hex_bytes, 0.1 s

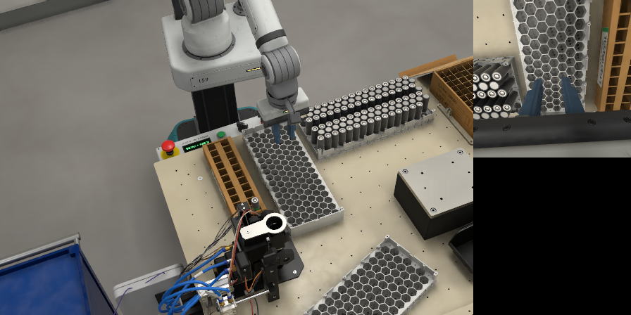R 17 1026 939, 0 100 1, -94 0 -34, 26. Camera 1144, -7 76 65, 100 9 0

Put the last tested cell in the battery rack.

8CA8D2803800800800C3E
